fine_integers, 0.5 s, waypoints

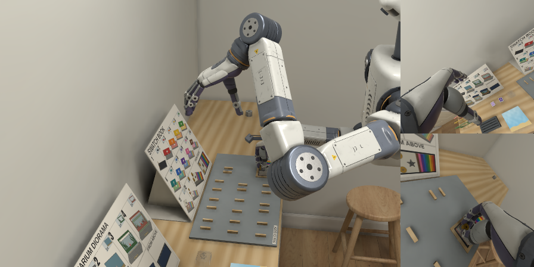R 442 -399 49, 1 1 -100, 40 -92 0, 9, tips 15 34 124, 24 59 125, 6 58 124, -10 43 56, -22 42 51. L 518 248 549, 0 0 -100, -100 0 0, 96, tips 15 12 123, 21 -106 124, 4 -106 125, -13 -107 122, -28 -104 102. Base. Camera 329 1364 1015, 18 -89 -42, -98 -19 -2
44163,-39914,4898,-30691,-6405,-158,884,1467,3450,12439,2355,5853,12491,564,5814,12448,-1024,4338,5586,-2171,4162,5082,51800,24829,54868,-22221,22197,-19,9600,1502,1197,12309,2111,-10565,12424,398,-10618,12530,-1256,-10691,12154,-2815,-10436,10223,0,0,0

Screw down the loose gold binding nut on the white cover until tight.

44235,-39938,4787,-30413,7950,54,0,1656,4537,12148,2273,5687,12421,561,5373,12256,-1038,4368,5561,-2128,4162,5084,51872,24746,54849,-22225,22198,-13,9600,1501,1197,12309,2111,-10565,12424,398,-10618,12530,-1256,-10691,12154,-2816,-10436,10223,-2,-20,-3
